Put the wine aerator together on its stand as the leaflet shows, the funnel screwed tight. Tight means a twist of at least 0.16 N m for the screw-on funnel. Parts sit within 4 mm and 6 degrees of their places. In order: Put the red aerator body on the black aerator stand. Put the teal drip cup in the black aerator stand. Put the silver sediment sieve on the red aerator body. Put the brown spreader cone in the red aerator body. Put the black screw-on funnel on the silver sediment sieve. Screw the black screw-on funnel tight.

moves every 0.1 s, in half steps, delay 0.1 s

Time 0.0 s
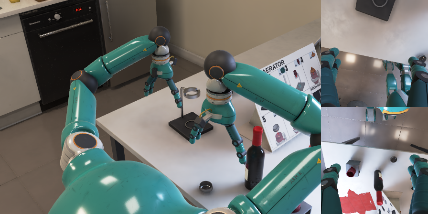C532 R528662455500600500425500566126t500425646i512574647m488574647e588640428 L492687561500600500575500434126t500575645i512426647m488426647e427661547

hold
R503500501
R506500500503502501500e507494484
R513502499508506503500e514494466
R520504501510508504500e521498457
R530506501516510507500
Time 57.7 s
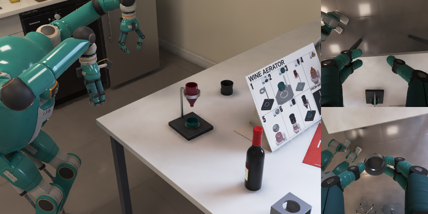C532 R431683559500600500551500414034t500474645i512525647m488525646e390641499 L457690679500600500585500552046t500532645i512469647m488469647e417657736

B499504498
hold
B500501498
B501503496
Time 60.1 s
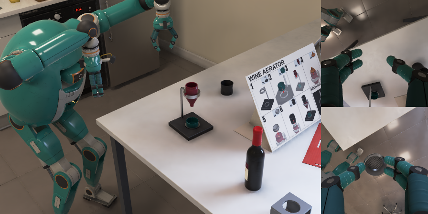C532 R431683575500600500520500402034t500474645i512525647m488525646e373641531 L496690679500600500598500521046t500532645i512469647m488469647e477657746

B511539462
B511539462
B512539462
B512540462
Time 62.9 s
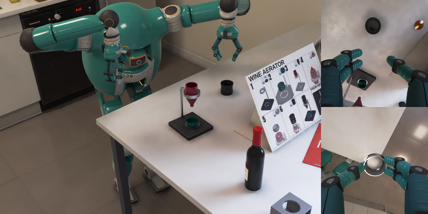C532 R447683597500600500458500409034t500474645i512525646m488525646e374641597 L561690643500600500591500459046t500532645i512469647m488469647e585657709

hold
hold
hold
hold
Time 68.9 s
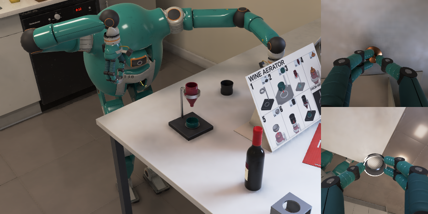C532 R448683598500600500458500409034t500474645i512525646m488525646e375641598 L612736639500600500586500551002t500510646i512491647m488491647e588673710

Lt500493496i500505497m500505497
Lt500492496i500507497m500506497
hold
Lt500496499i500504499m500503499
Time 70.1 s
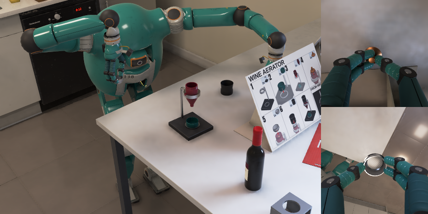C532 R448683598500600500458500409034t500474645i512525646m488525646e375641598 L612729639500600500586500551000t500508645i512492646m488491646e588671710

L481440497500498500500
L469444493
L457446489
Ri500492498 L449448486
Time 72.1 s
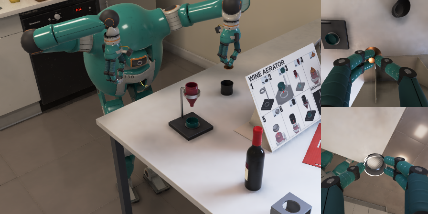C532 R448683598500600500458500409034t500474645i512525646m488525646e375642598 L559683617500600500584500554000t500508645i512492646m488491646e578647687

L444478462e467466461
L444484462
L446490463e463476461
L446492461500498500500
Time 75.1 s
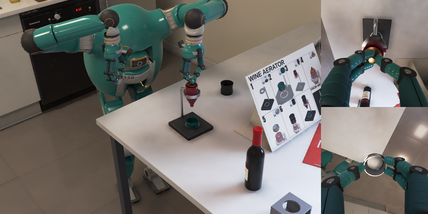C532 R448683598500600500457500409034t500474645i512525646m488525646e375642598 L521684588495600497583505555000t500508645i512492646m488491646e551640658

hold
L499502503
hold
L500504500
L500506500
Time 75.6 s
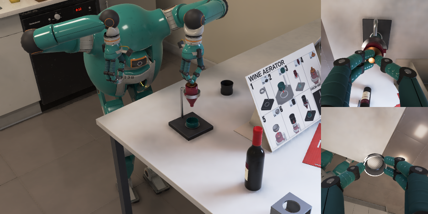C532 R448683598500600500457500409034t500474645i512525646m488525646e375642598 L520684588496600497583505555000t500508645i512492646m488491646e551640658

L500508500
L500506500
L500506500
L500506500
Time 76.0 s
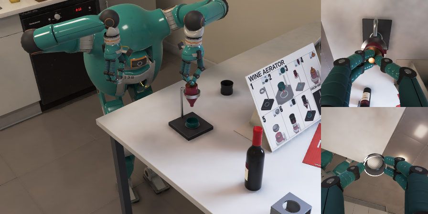C532 R448683598500600500458500409034t500474645i512525646m488525646e375642598 L520686588496600497583505555000t500508645i512492646m488491646e552641658

hold
hold
L501500502
hold
L500500500
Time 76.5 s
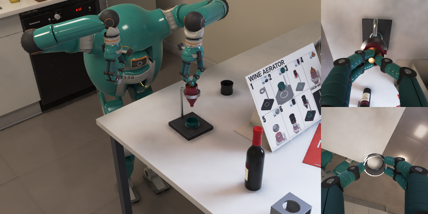C532 R448683598500600500458500409034t500474645i512525646m488525646e375642598 L520687589496600497583505555000t500508645i512492646m488491646e552641658

Lt500495498i500504498m500504499
Lt500498499i500501499m500502499
Lt500504500i500496500m500497500
Lt500508500i500492500m500493500
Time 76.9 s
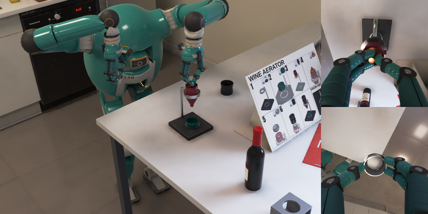C532 R448683598500600500458500409034t500474645i512525646m488525646e375642598 L520687588496600497583505555000t500508645i512492646m488491646e552641658

Lt500509501i500492501m500493501
Lt500506501i500493501m500494501
Li500495501m500496501
Li500499500m500499500
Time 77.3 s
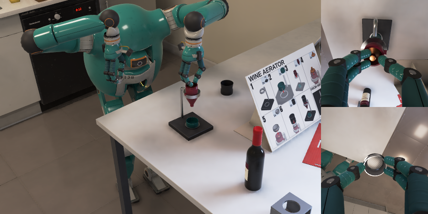C532 R448683598500600500458500409034t500474645i512525646m488525646e375642598 L520687588496600497583505555014t500516645i512485647m488485647e552641658

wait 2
L502498499t500503501
L502492499t500506501i500497500m500497500
L501482502t500505500
L501474502i500497500m500497500
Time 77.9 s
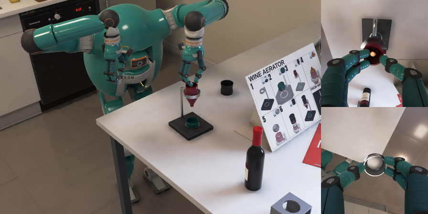C532 R448683598500600500458500409034t500474645i512525646m488525646e375642598 L521686588496600497583505555019t500519646i512483647m488483647e552641658

L504464500501500497500t500507500i500492500m500491500
L507458501504498494500t500503500i500496500m500496500
L509462501504498494500t500509500i500490500m500490500
L511472500502498495500t500502500i500497500m500497500
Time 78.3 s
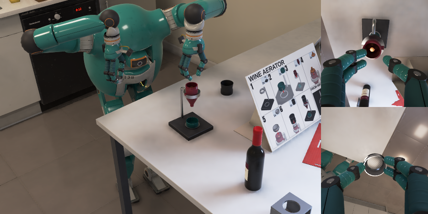C532 R448683598500600500457500409034t500474645i512525646m488525646e375642598 L522678589497600498583503556032t500525646i512476647m488476647e549638658

L508482499t500507500i500492500m500492500
L504490500
L502494499
hold
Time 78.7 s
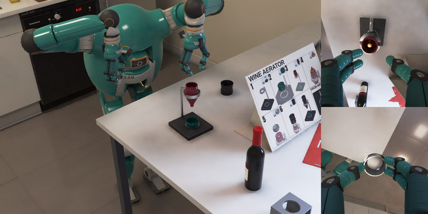C532 R448683598500600500458500409034t500474645i512525646m488525646e375642598 L523674589500600499582501557047t500533646i512468647m488468647e547636657

hold
hold
L505500507t500501500
L510500513t500502500i500498500m500498500
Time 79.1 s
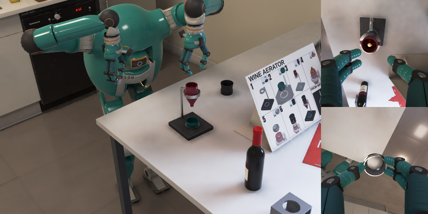C532 R448683598500600500458500409034t500474645i512525646m488525646e375642598 L524674589500600499582500557049t500534646i512467647m488467647e547635658

L519502527500498500500e528490526
L527504541502496499500t500503500i500497500m500497500e540482540
L537506554500496500500
L545508564500494500500t500503500i500497500m500497500
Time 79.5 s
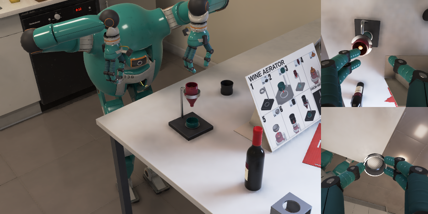C532 R448683598500600500457500409034t500474645i512525646m488525646e375641598 L528674596500600500581500558054t500536646i512465647m488465647e553633663

R506502500 L547514569t500503500i500497500m500497500
R514496498 L543512569500496500500t500504500i500497500m500497500
R525496498 L542518567501494502500i500497500m500497500
R537494496 L544524566t500503500i500496500m500496500
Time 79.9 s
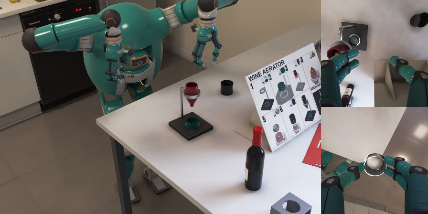C532 R450683597500600500457500409034t500474645i512525646m488525646e376641597 L538677611500600499579500561060t500540646i512462647m488462647e566634676

R555492491498500501500 L542530567502496499500t500503500
R567490490 L540534566502496499500t500504500i500496500m500496500
R569492489 L540540566
R567492490 L540546568500496500500t500503500i500497500m500497500
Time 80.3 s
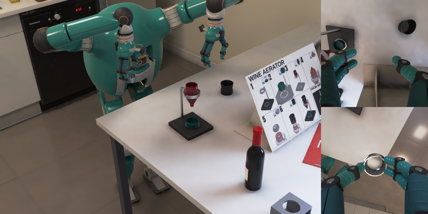C532 R462681596500600500458500409034t500474645i512525646m488525646e388640595 L547684625500600499577500563068t500543646i512458647m488458647e576637691

R567494490497500499500 L538550567
R570494491 L535552566501496502500t500503500i500497500m500497500
R570496491 L533554560503496501500
R571498489 L531556556502496499500t500503500i500496500m500496500
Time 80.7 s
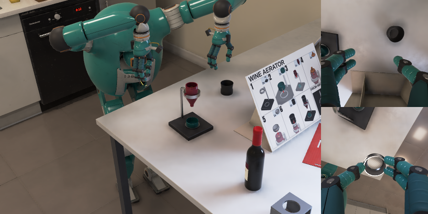C532 R477680593500600499457499410034t500474645i512525646m488525646e403639594 L555695640500600499575500566074t500546646i512455647m488455647e582643708

R571498489 L526558550500496500500
R572500491 L525560546t500503500
R574500490 L525564540500498500500
R575500489 L521566535i500499500m500499500
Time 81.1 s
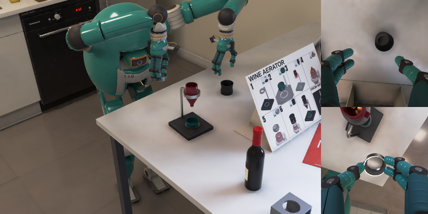C532 R493680591500600499457499410034t500474645i512525646m488525646e419639595 L561708651500600500574500567080t500549646i512452647m488452647e585647720

R574500490 L515562526
R572500491 L509552518
R567500490 L506534510
R563502490 L505520507
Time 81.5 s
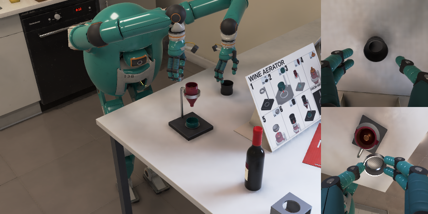C532 R511680588500600499457499409034t500474645i512525646m488525646e440641604 L564721656500600500574500568081t500550646i512452647m488452647e585651727

R549508493 L501510504
R535514495497500499500
R520516496
R512514497
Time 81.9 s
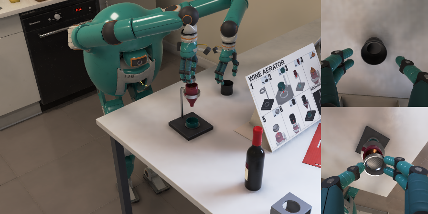C532 R519682587500600498458498409034t500474645i512525646m488525646e449642609 L565723656500600500574500568081t500550646i512452647m488452647e585651727

hold
hold
hold
R501500502 L502504499
L502508499t500498500
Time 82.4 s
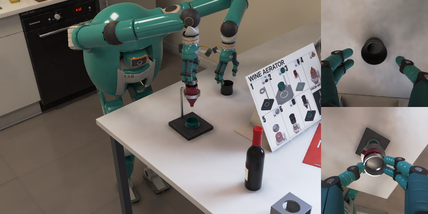C532 R519683587500600498457498410034t500474645i512525646m488525646e450643610 L565722656500600500574500568081t500550646i512452647m488452647e585651727

R501502502 L500514500t500499500
L498522501
R500502500 L500530500t500496500i500502500m500502500
R501504502 L500536500t500498500
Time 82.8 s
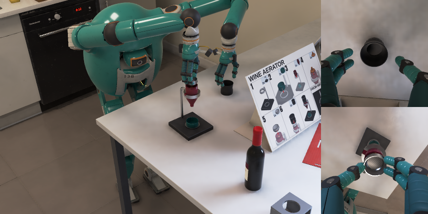C532 R520683587500600498458498409034t500474645i512525646m488525646e450643609 L565726656500600500574500568080t500549646i512452647m488452647e585651727

R501506502 L500538500t500498500e501502487
R501504502 L499538498i500502500m500502500
R498502501503500501500 L501532497500500500500
R499504503 L501526502
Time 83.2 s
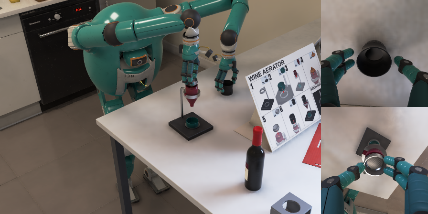C532 R520684588500600498457498410034t500474645i512525646m488525646e450643609 L565733656500600500574500568076t500547646i512454647m488454647e586652724

R501502502500500500500 L500516500t500498500i500502500m500502500
L500510500t500500499i500501500m500501500
L500506500t500498500i500502500m500502500
Lt500501500i500499500m500499500
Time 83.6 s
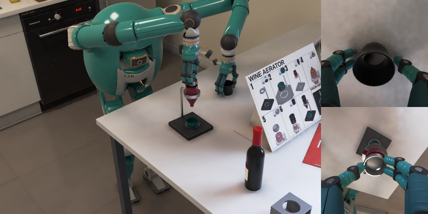C532 R520685588500600499457499409034t500474645i512525646m488525646e450644609 L565738656500600500574500568073t500546645i512455647m488455647e586654723

Li500499500m500499500
Lm500499500
Lt500497500i500503500m500503500
R500502500 L499498503i500502500m500503500
Li500503500
R500504500 Li500501500
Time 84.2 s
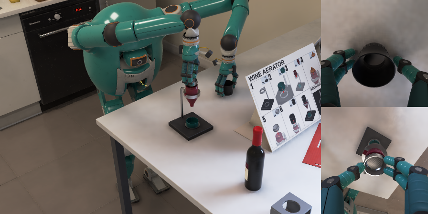C532 R520685588500600499458499409034t500474645i512525646m488525646e450644609 L565738656500600500574500568070t500544646i512456647m488457647e586654723

R500506500 Lt500495500i500504500m500504500
R499508498 Li500505500m500505500
R500508500 Lt500495500m500505500
R500506500 Lt500495500i500505500m500505500
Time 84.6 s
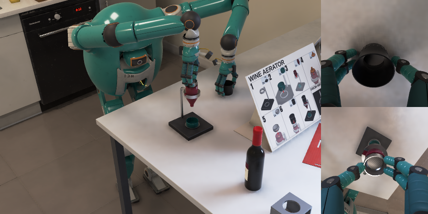C532 R520686588500600499457499409034t500474645i512525646m488525646e450644609 L565738656500600500574500568063t500540646i512460647m488460647e586654723

R500504500 Lt500495500i500505500m500505500
R500504500 Lt500495500i500505500m500505500
Lt500495500i500506500m500505500
Lt500499500i500501500m500501500
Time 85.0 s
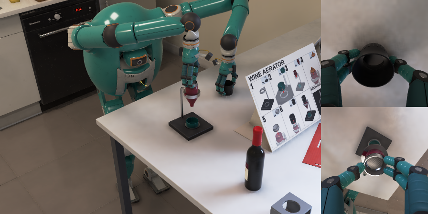C532 R520687588500600499458499409034t500474645i512525646m488525646e449645608 L565738656500600500574500568053t500535646i512465647m488465647e586654723

Lt500496499i500503499m500503499
Lt500491498i500506499m500506499
Lt500488497i500509498m500509498
Rt500508498i500494499m500493498
Rt500503500i500498500m500498500 Lt500488497i500510498m500510498
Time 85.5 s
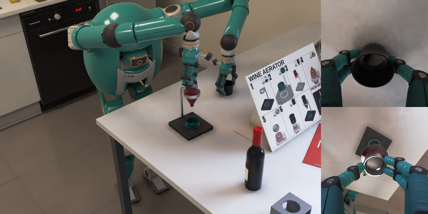C532 R520687588500600499458499409034t500474645i512525646m488525646e449645608 L565738656500600500574500568049t500533645i512466647m488467647e586654723

Rt500499500i500501500m500501500
Rt500498500i500502500m500502500
Rt500497500i500503500m500503500
Rt500496500i500504500m500504500
Rt500493500i500507500m500508500
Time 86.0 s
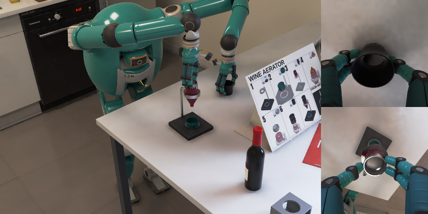C532 R520687588500600499457499409040t500471646i512528647m488528647e449645608 L565738656500600500574500568049t500533645i512466647m488467646e586654723

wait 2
Ri500502500m500502500
hold
Ri500501500
hold
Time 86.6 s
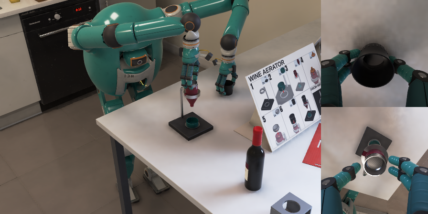C532 R520687588500600499458499409053t500465646i512535647m488535647e449645608 L565738656500600500574500568049t500533645i512466647m488467646e586654723

hold
R500494500
R500484500
R500468500
R499460503m500499500
R491470506498500494500 L500494500
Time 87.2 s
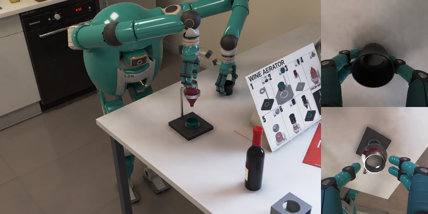C532 R520684588500600499457499410053t500465646i512535647m488535647e450643609 L565738656500600500574500568049t500533645i512466647m488467646e586654723

R478486509495498487500t500501500i500499500 L500486500
R455498516494498485500m500499500e407486445 L498476501
R439500525496500484500 L498470501
R429500533495498483500t500503500i500498500m500498500 L500458500
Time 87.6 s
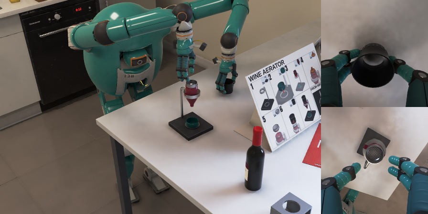C532 R515680590507600495458499409052t500465646i512534647m488534647e439640603 L565735656500600500574500568049t500533645i512466647m488467646e586653724

R423502540494498481500t500506498i500495499m500496499 L500444500
R428504540494498481500t500502500i500498500m500499500 L499434496
R443506536494498479500m500499500 L497432493
R459512532491500478500 L493430488
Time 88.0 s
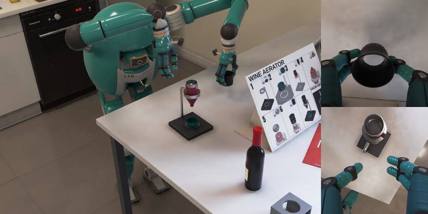C532 R500680598522597490459500409045t500469645i512531646m488531646e414639595 L564723656500600500574500568049t500533645i512466647m488467646e585650727

R468518528491500478500 L488430481
R470526527490500476500t500502500i500498500m500499500e434510496 L483432474
R472534526490500474500t500506499i500496500m500496500 L480434471e495480465
R476540525490500474500t500502500i500499500m500499500 L477438468
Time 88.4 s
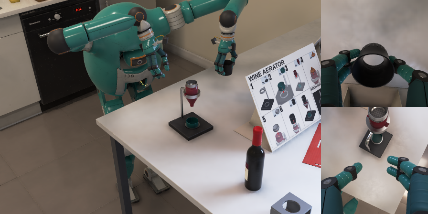C532 R492684604539591483459500409046t500468646i512531647m488531646e399641593 L562708652500600500574500568049t500533645i512466647m488467646e585648724

R480542521490500476500t500499500i500499500m500499500 L478442466
R485546517490500476500t500499500 L477450464
R492548512490500474500m500499500 L476456462
R500548506488500475500t500503500i500498500 L475458460
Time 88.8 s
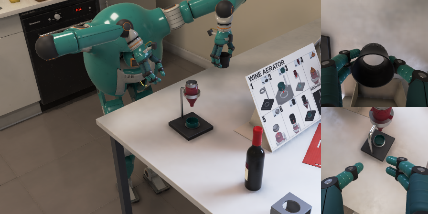C532 R488693609555580475459500409042t500470645i512530647m488530646e388647592 L557696645500600500574500568049t500533645i512466647m488467646e583644715

R512550502488498475500t500506499i500495499m500496499e492548490 L474460457
R523556499490498474500t500501500i500498500m500499500 L470462452e482476445
R535560495490500474500 L466464449
R540554492490500476500m500500501 L464466443
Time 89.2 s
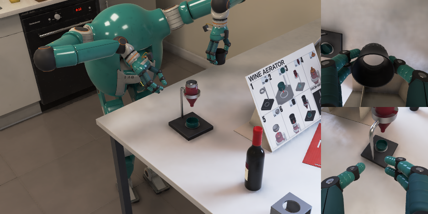C532 R491704609569566470459500409036t500474645i512526646m488527646e386658590 L551687636500600500574500568049t500533645i512466647m488467646e580640703

R535552490492500480500 L466474443
R529536491491500484500 L465472441
R519524494494500491500 L461478440
R510512498498500494500 L459486441
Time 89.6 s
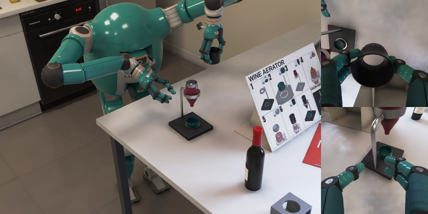C532 R499714607578552466460501408038t500472645i512527647m488528647e390674588 L543680623500600500574500568049t500533645i512466647m488467646e574636689

R504506499 L462492442
L461498440
L460500438
L458500437e450494445
